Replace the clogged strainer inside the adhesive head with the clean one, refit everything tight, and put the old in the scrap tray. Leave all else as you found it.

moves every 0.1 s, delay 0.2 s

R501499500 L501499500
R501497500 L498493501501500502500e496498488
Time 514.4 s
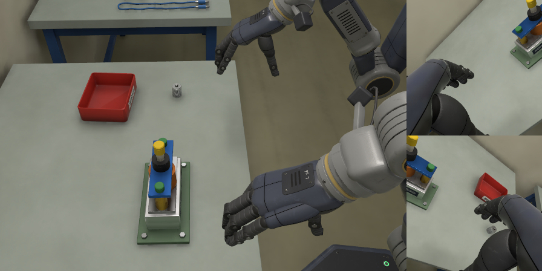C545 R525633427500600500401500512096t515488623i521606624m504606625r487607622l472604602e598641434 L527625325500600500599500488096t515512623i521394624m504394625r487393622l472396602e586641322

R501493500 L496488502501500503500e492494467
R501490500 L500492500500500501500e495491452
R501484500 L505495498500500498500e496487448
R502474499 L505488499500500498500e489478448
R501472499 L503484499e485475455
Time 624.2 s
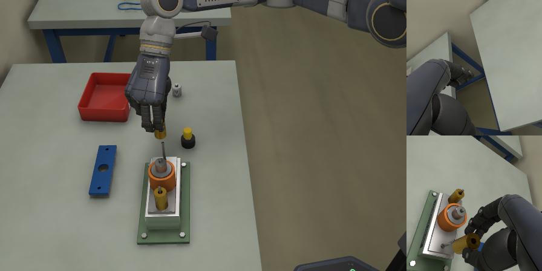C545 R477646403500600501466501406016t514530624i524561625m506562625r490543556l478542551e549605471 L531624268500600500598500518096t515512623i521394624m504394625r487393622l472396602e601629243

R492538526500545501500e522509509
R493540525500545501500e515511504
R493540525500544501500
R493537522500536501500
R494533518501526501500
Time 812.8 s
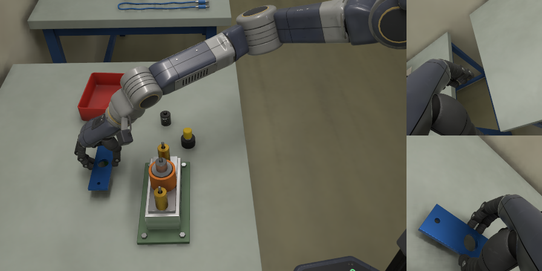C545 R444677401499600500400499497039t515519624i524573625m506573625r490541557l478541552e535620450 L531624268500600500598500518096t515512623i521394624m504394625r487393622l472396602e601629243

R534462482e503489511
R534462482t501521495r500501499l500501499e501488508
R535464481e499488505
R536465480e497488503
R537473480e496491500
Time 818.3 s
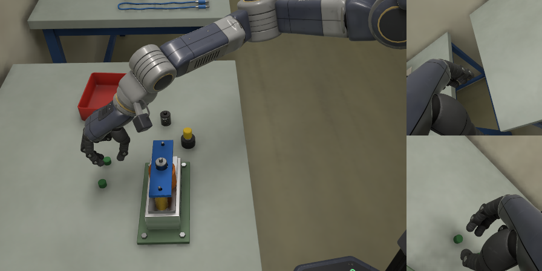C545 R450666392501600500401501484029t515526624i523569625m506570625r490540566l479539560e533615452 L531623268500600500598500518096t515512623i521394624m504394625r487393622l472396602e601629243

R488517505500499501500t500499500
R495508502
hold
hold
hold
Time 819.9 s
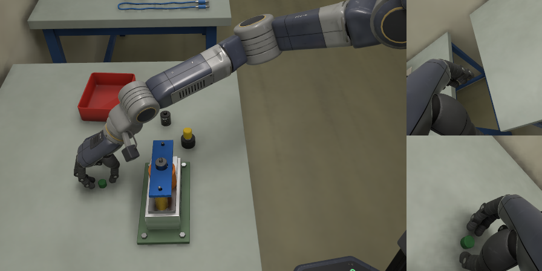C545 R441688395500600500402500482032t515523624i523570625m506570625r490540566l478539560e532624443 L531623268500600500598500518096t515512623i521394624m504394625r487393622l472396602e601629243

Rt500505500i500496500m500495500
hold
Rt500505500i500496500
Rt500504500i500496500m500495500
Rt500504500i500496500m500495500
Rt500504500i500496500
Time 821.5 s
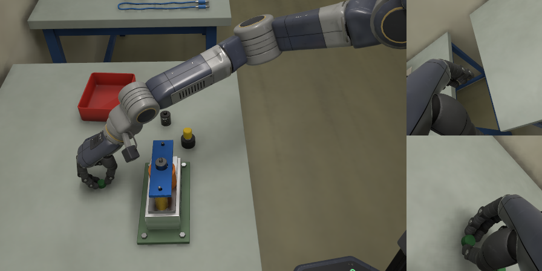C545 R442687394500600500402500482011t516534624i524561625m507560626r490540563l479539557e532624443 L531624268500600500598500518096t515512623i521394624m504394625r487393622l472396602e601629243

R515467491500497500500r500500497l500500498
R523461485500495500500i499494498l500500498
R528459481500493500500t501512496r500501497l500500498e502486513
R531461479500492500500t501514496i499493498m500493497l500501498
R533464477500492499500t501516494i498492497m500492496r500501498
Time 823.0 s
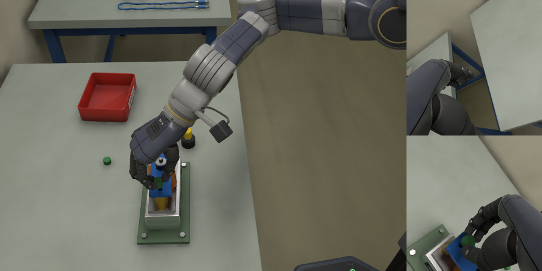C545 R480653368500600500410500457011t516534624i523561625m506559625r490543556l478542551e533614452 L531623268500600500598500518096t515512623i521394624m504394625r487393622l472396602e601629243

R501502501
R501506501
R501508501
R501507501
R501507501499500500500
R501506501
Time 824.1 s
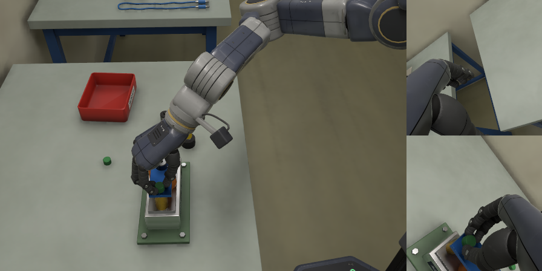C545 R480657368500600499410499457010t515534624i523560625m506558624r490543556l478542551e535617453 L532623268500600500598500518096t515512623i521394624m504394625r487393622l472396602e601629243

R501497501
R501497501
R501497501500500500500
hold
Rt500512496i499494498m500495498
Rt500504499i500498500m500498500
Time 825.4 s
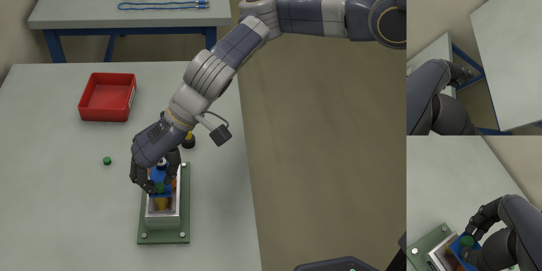C545 R480656368500600499410500457020t515529624i524565625m506563625r490543556l478542551e534616453 L531623268500600500598500518096t515512623i521394624m504394625r487393622l472396602e601629243

Rl500499502
R501498501m500501500r500500504l501498503
R500488503r500500502l501499503e497491501
R496478506500501500500r500500502e496485503
R486481517500503500500r500500502
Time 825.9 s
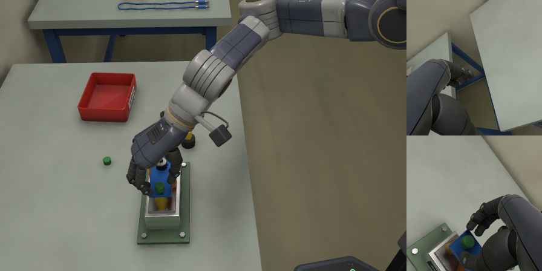C545 R480656368500600499410500457032t515524624i524570625m506570625r490541563l478539556e534614453 L531624268500600500598500518096t515512623i521394624m504394625r487393622l472396602e601629243

R477489528500505500500l500500501
R472499535500507500500r500499501
R471509536500509500500e506501506
R472519534500510500500e506505504
R474526532500510500500e505510501
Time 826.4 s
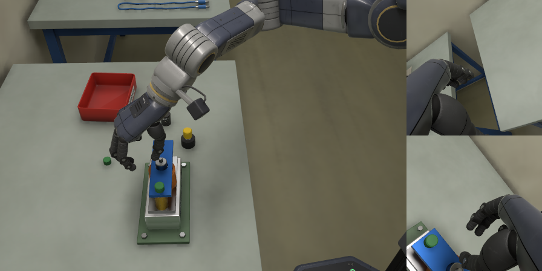C545 R468650381501600500406500466032t515523624i524570625m506570625r490540566l479539559e536612457 L531623268500600500598500518096t515512623i521394624m504394625r487393622l472396602e601629243

R475528532500510501500e504511499
R474528531500509501500
R474528531500509501500
R475527530500508500500
R477524528501506500500
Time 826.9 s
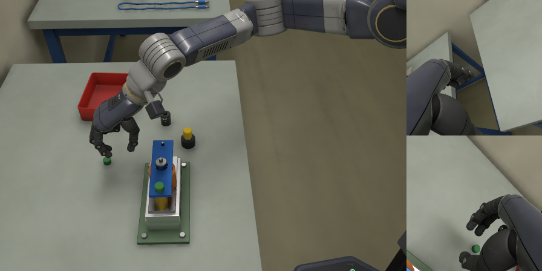C545 R454663397501600499402500482032t515523624i524570625m506570625r490540566l478539559e538616457 L531623268500600500598500518096t515512623i521394624m504394625r487393622l472396602e601629243

R481521524501505501500
R488514516e496501495
R494507509500501501500
R498502504
hold
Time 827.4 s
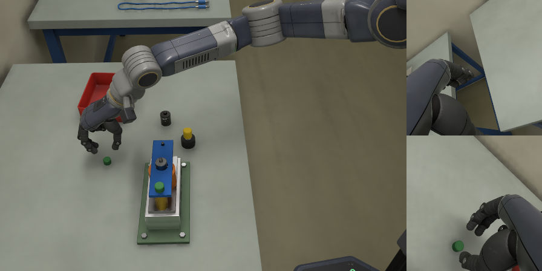C545 R442676412501600500400501493032t515523624i524570625m506570625r490540566l478539559e536619453 L531623268500600500598500518096t515512623i521394624m504394625r487393622l472396602e601629243

hold
R501508499
R501517499
R501520499
R500518500
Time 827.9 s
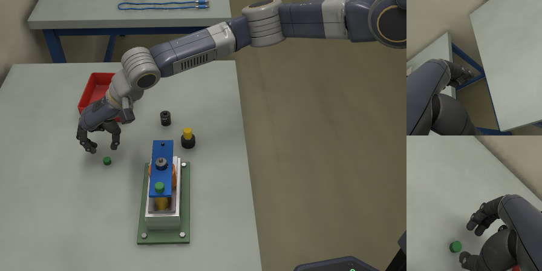C545 R441680412500600500400500493032t515523624i524570625m506570625r490540566l478539559e537621452 L531623268500600500598500518096t515512623i521394624m504394625r487393622l472396602e601629243

R501515501
R501509500
R501504500
hold
hold
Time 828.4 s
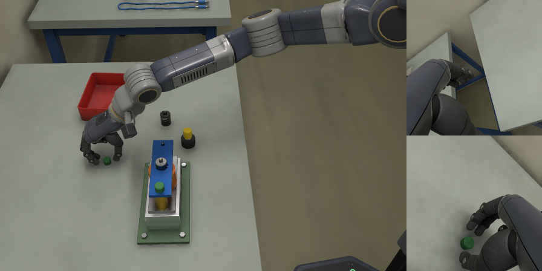C545 R441688412500600500400500493032t515523624i524570625m506570625r490540566l478539559e537624450 L531623268500600500598500518096t515512623i521394624m504394625r487393622l472396602e601629243

Rt500504500i500497500m500496500
Rt500505500i500496500m500495500
hold
Rt500504500i500496500m500495500
Rt499504500i500496500m500495500
Rm500495500
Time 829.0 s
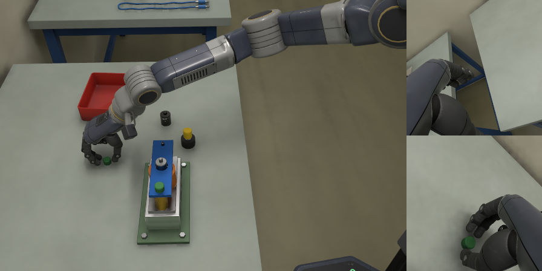C545 R441688412500600500400500493023t516528624i524567625m506566625r490540566l478539559e537624450 L531623268500600500598500518096t515512623i521394624m504394625r487393622l472396602e601629243

Rt500504500i500496500m500495500
Rt500504500i500496500m500495500
Rt500499500i500496500m501500500
Rt500499500i500496501
Rt500502499i500499500m500498499
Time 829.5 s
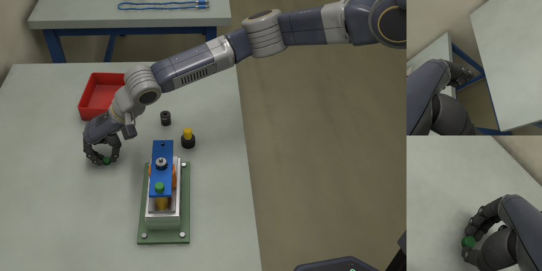C545 R441688412500600500400500493014t515532625i524561625m506560626r490540566l478539559e537624450 L531623268500600500598500518096t515512623i521394624m504394625r487393622l472396602e601629243

Rt501510498i499499499m499495498r500500499
Rt501515496i499497498m499493498r500500497l501501498
R502498500i499495498
R502492500m500493497r500500497l501501497
R503484499i499494498r500500497e499492505
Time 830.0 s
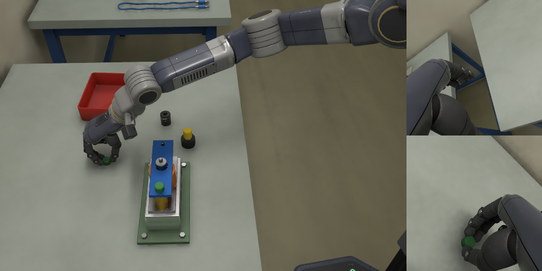C545 R441688412500600500400500493012t515533624i524561625m506559626r490540564l479539558e537624450 L531623268500600500598500518096t515512623i521394624m504394625r487393622l472396602e601629243

R510474496500499500500t500511497l500500498e502490511
R520466494500498500500r500500497l500500498e508490517
R527463491500497500500t500512496i499494498l500500498e511491518
R532463488500497500500t501514496i499493498m500493497r500501497l500501498e511491517
R534463487500496500500t501516495m500492497r500501497l500501498e511490516
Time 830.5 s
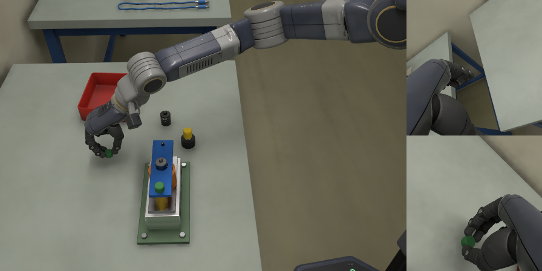C545 R447675410500600500400500491011t515533624i524560625m506559625r490540560l479540555e540620457 L531623268500600500598500518096t515512623i521394624m504394625r487393622l472396602e601629243

R534464488500496499500i498492497m500491496l500501498e509489514
R535466487500496499500t501516494m499491496r500501498l500501498e508489512
R537470486500496499500
R537480486500497499500
R534491487r500502499
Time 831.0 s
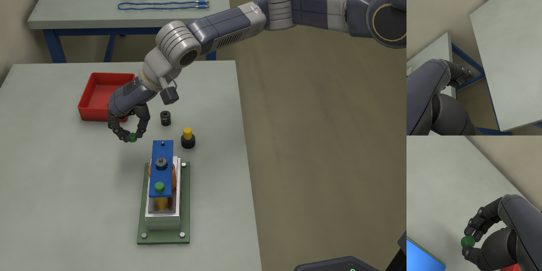C545 R466656403499600500401499484011t515534624i523560625m506559625r490541557l478541552e547615465 L531623268500600500598500518096t515512623i521394624m504394625r487393622l472396602e601629243

R524499491500499499500
R514503495
R506503498t500513496i499493498m500493497
Rt500511497i499494498m500494497
hold
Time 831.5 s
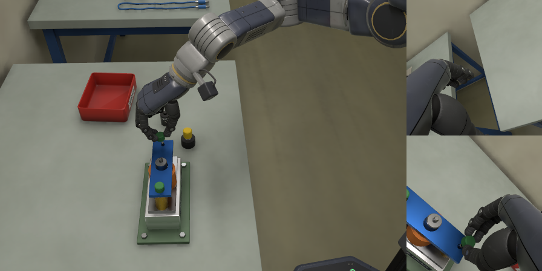C545 R479653398500600500402500482011t515534624i523560625m506558625r490543556l478541551e550616467 L531623268500600500598500518096t515512623i521394624m504394625r487393622l472396602e601629243

hold
R501503501m500494498e501499501
R501507501e502501501
R501508501
R501507501
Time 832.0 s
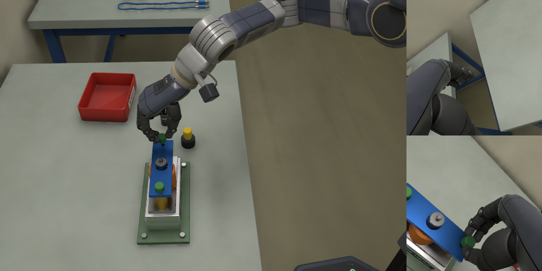C545 R479654398500600500402500481011t515533624i523560625m506558625r490543556l478541551e550616467 L531623268500600500598500518096t515512623i521394624m504394625r487393622l472396602e601629243

R501506500
R501506500
Rt500513496m500494497
R501504501500500500500t500515495m500494497
Rt501516495i499493498m500493497
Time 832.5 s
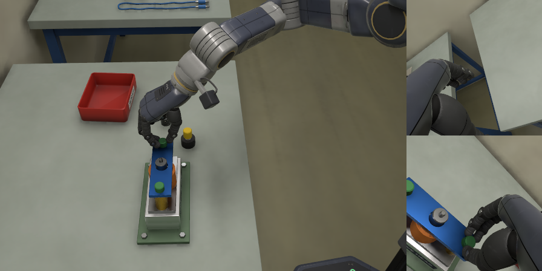C545 R479657398500600500402500481011t515533624i523559625m506558625r490543556l478541551e551618467 L532623268500600500598500518096t515512623i521394624m504394625r487393622l472396602e601629243

Rt501517494
R501503501
R501500501
R501497501
hold
R501498500
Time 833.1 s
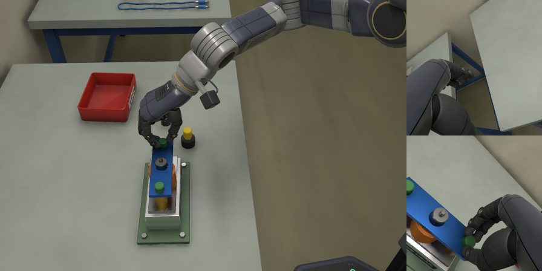C545 R479657398500600500402500481011t515533624i524559625m507558625r490543556l478541551e551618467 L531624268500600500598500518096t515512623i521394624m504394625r487393622l472396602e601629243

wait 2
Rt501512496i499494498m499494497
Rt500504499i500498499m500498499
Rt500499500i500501500m500501500
Rt500498500i500502500m500502500
Rt500497500i500504500m500503500
Rt500496500i500504500m500504500
Rt500492500i500508500m500510500r500498504l500500503
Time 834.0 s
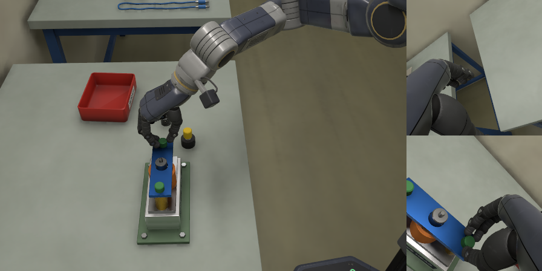C545 R479657398500600500402500481015t515531624i524561625m506560625r490543556l478541551e551618467 L531623268500600500598500518096t515512623i521394624m504394625r487393622l472396602e601629243

Rt500494500r500499504l500499503
Rr500498507l501498506
Rr500500504
R501498501r500500504l500500503
R501489502r500500502l500500502
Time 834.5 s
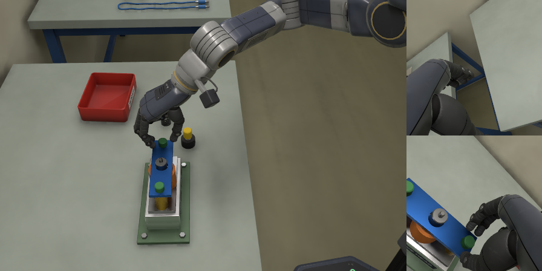C545 R479657398500600500402500481031t515524624i524570625m506570625r490541561l478540556e551618467 L531623268500600500598500518096t515512623i521394624m504394625r487393622l472396602e601629243

R503481506500501500500t501496500i500504500m500504500r500500502l500500502
R509486517500503500500t501492500i500509500m500508500e510492510
R513498529500506500500r500499501e523499514
R515514534500508500500t500495500r500499501e532511512
R515527534500509500500e535517508
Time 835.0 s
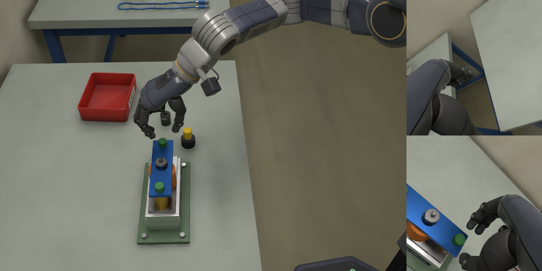C545 R481651404500600500401500485042t515519624i524575625m506576625r490541565l478540559e556616471 L531624268500600500598500518096t515512623i521394624m504394625r487393622l472396602e601629243

R514532532500509500500e535518505
R513533530500509500500e533517502
R512530526500508500500e530515500
R511524522500506500500e525511499
R508516516
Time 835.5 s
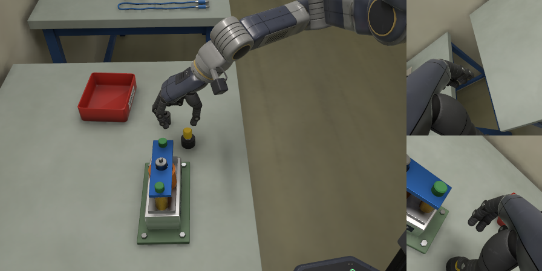C545 R488667422500600500400500502048t515516624i524579625m506578625r490540566l478540559e575625474 L531623269500600500598500518096t515512623i521394624m504394625r487393622l472396602e601629243

R504509509
R502504504
hold
hold
hold
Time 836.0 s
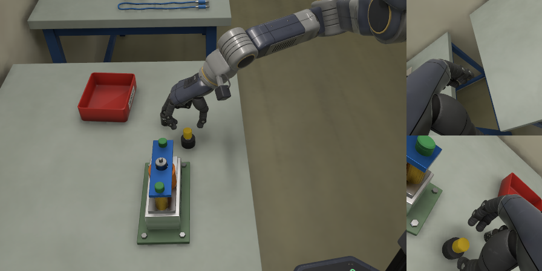C545 R491673428500600500400500505048t515516624i524579625m506578625r490540566l478540559e581627474 L531623268500600500598500518096t515512623i521394624m504394625r487393622l472396602e601629243

R501510500
R502521500500501500500
R502526500
R501525500
R501519500
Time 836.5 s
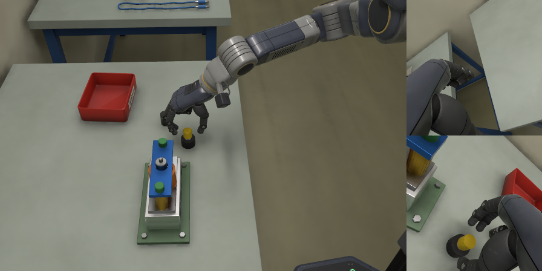C545 R491681428500600500400500506048t515516624i524579625m506578625r490540566l478540559e583631472 L531623268500600500598500518096t515512623i521394624m504394625r487393622l472396602e601629243

R501512500e500502499
Re499499501
hold
hold
R501500500t500506500i500495500m500495500
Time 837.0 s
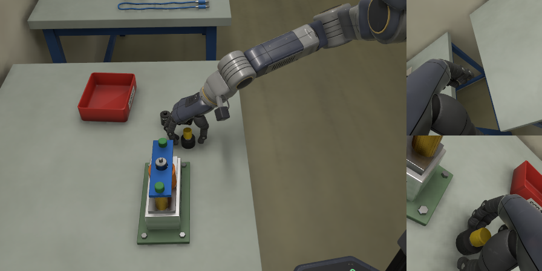C545 R491687428500600500400500506048t515516624i524579625m506578625r490540566l478540559e583632471 L531623268500600500598500518096t515512623i521394624m504394625r487393622l472396602e601629243

hold
Rt500506500m500495500
Rt500504500i500495500m500495500
Rt500503500m500495500
Rt500503500i500496500m500495500
Rt500504500i500496500m500495500
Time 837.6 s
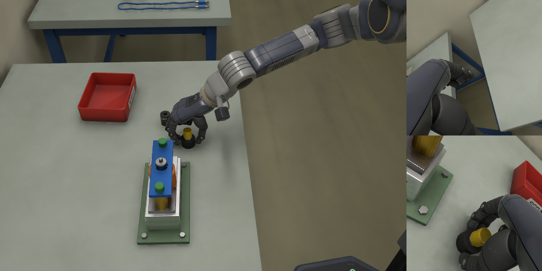C545 R491687428500600500400500506033t515523624i524571625m506571626r490540566l478540559e583633471 L531623268500600500598500518096t515512623i521394624m504394625r487393622l472396602e601629243

Rt500499500i500496500m500499500
Rt499500500i499500500m500499499
Rt500511498i499496499m500494498r500500499l501500499
Rt502523494i498492498m500490496r500500497l501500497
hold
Rt502521494i499490497m499489496r500500497
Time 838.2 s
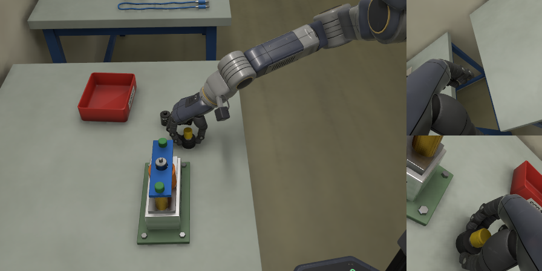C545 R491687428500600500400500506029t515524624i524569625m506568625r490540564l479540558e583633471 L531623268500600500598500518096t515512623i521394624m504394625r487393622l472396602e601629243

R501495500500499500500r500500497l500500498
R500488500500498500500l500500498
R499478496500491500500i499490498r500500497l500501498
R498468490500477500500
R497463486500466500500t501520494i499491498r500501497l500501498
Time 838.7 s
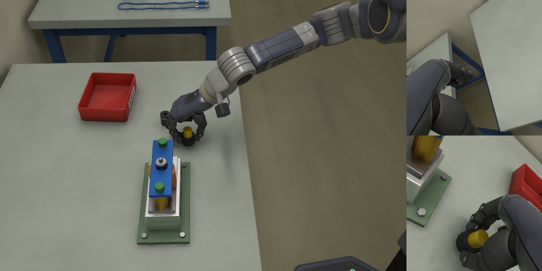C545 R491682427500600500400500500028t516525624i524568625m505568625r491540560l479540555e582629473 L531623268500600500598500518096t515512623i521394624m504394625r487393622l472396602e601629243

R497464483500461500500t501522493i498490497m500488496l500501498
R496466483500459500500t501525492i498488497m500487495
R495469484499458500500t502527490i498487496m500485494r499501498l500501498
R496470484499457500500t502527491m500485495
R496471484499457500500r499501499
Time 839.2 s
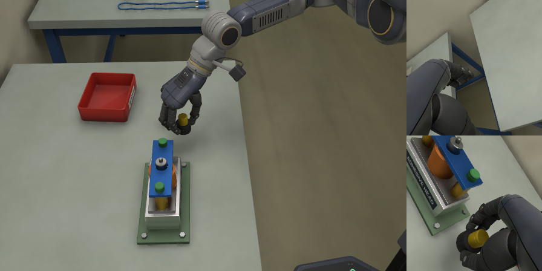C545 R488664418500600501426501433027t515526624i524568625m505568625r490541557l478541552e571608480 L531623269500600500598500518096t515512623i521394624m504394625r487393622l472396602e601629243

R496473483499457500500r500502499
R496476480499457500500e456492482
R495481477500458499500e451489476
R493485473500458500500e449489469
R492489468500458500500e449490461
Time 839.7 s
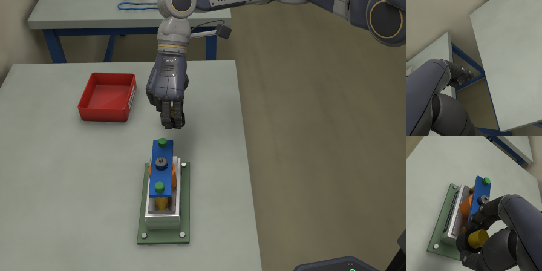C545 R486650408500600500499500400027t515526624i524568625m505568626r490543555l478542551e549604471 L531623269500600500598500518096t515512623i521394624m504394625r487393622l472396602e601629243

R491492465500458500500e450488453
R491494464500461500500e453487447
R491496464500466500500
R493498469500476500500
R496501480501488501500
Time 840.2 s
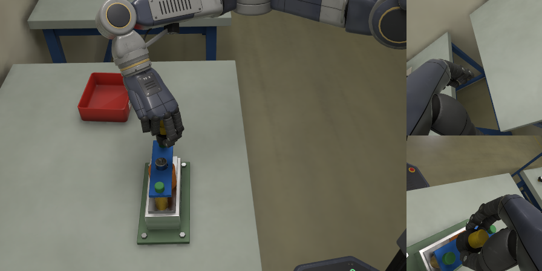C545 R481646389500600500569499427027t515526624i524568625m505568626r490543555l478542551e524598445 L531624268500600500598500518096t515512623i521394624m504394625r487393622l472396602e601629243

R499502492501496501500
R501501499
hold
hold
hold
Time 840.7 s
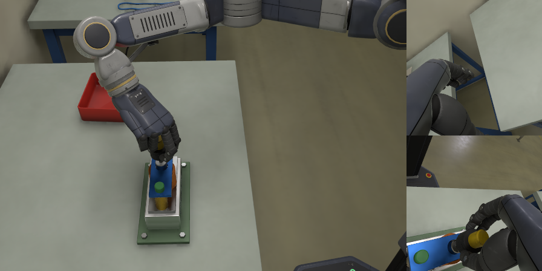C545 R479647383500600500576500435027t515526624i524568625m505568626r490543555l478542551e521597437 L531623268500600500598500518096t515512623i521394624m504394625r487393622l472396602e601629243

hold
R501504501499500500500
R502510502
R502512502t501527491
R501512501
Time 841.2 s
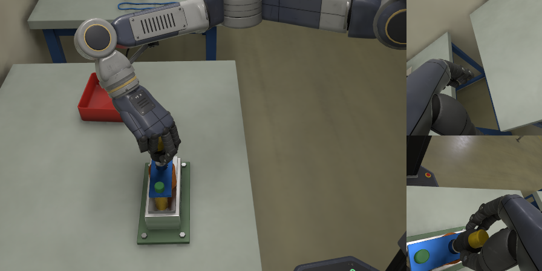C545 R479649383500600500576500435027t515526624i524568625m505568626r490543555l478542551e521599438 L531624268500600500598500518096t515512623i521394624m504394625r487393622l472396602e601629243

R501511501
R501509500
R501505500
hold
hold
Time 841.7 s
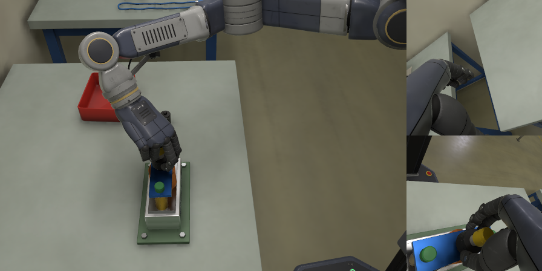C545 R479655383500600500576500435027t515526624i524568625m505568626r490543555l478542551e521602437 L531623268500600500598500518096t515512623i521394624m504394625r487393622l472396602e601629243

R501500500500524500500e512503523
R501500500500549500500
R501500501500557500500e533510549
R501500501500557500500
R501500501500552500500e530497535
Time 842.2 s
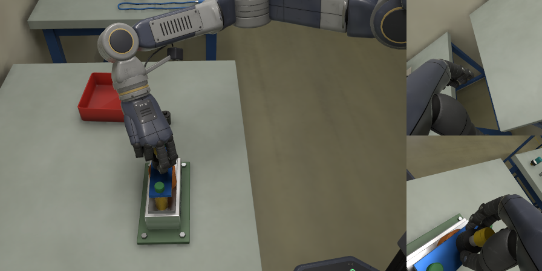C545 R480655383500600500538500407027t515526624i525567625m505567626r490543555l478542551e527604447 L531624268500600500598500518096t515512623i521394624m504394625r487393622l472396602e601629243

R500500500500546501500e523484527
R501500501500541501500e515476519
R501500501499536500500
R500500501499534500500e501473503
R501500501500533500500e496467498
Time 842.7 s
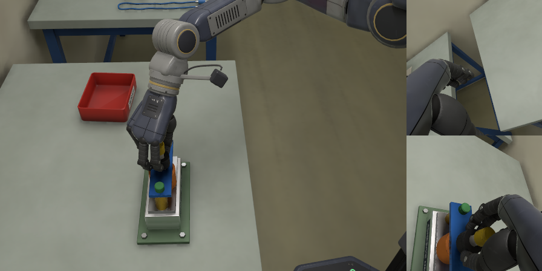C545 R480655383500600500445500416027t514526624i525567625m505568626r490543555l478542551e541597466 L532624268500600500598500518096t515512623i521394624m504394625r487393622l472396602e601629243

R501500501500532500500
R501500501500533499500
R501500501500535499500
R501500501500538500500e482505483
R501500501500544500500
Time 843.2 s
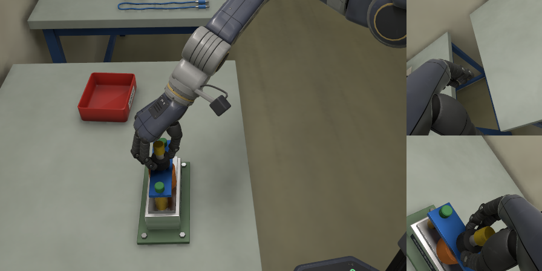C545 R480655383500600500406500465027t514526624i525567625m505568626r490543555l478542551e538588463 L531624268500600500598500518096t515512623i521394624m504394625r487393622l472396602e601629243

R501500501500551500500e469509462
R500500501500555500500e467507454
R500500501500557499500
R501500501500558499500e475510450
R501500501501558499500e479492450
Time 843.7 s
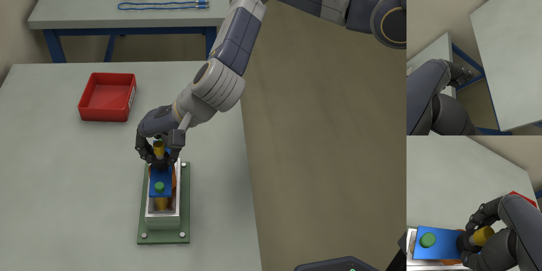C545 R480655383500600499418500558027t514525624i525567625m505567626r490543555l478542551e523593443 L531624268500600500598500518096t515512623i521394624m504394625r487393622l472396602e601629243

R501500501501558499500e483474450 Le500500500
R502500501500552500500t502520495i498491498m501490496e489470456
R502499501500529500500t501506499i499497500m500497499e496481476
R501499501500501500500t500499500i500501500m500501500e500486493
R501500502499472500500t500498500i500502500m499502500e504481510
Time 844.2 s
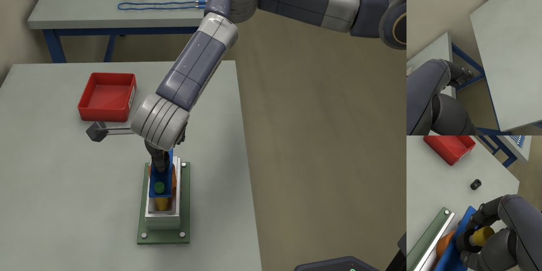C545 R479655383500600500495500600027t514525624i525568625m506568626r490543555l478542551e516585423 L531624268500600500598500518096t515512623i521394624m504394625r487393622l472396602e601629243

R501500502499451500500t499497500i500503500m500503500e509477526
R502500502500444500500t499496500i500504500m500505500
R501500502500443500500t500496500i500504500r500499502l500499501
R500500501499442500500t501498500i499502500m501503500r500498506l501498505
R501499501499444500500i499501500r500498505l500498504e525490544
